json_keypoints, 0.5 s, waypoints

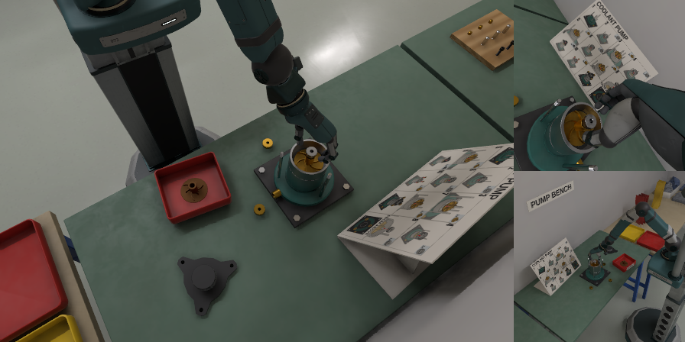R 561 268 183, 0 -1 -100, 89 46 0, 47, tips 15 16 124, 21 78 125, 4 77 125. Base. Camera 841 -34 837, -39 22 -89, 48 88 0
{"arm": {"points": [560.7, 269.0, 302.6, 531.1, 253.0, 182.6, 590.7, 283.5, 182.5], "thumb": [14.6, 15.6, 124.2], "index": [21.2, 77.9, 125.5], "middle": [3.7, 77.1, 125.4]}, "base": [0.0, 0.0, 0.000]}

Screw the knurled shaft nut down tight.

{"arm": {"points": [547.5, 284.3, 328.2, 554.8, 208.0, 229.9, 583.8, 265.6, 210.4], "thumb": [14.7, 15.7, 124.3], "index": [21.1, 78.4, 125.4], "middle": [3.8, 77.3, 125.5]}, "base": [0.0, 0.0, -0.001]}
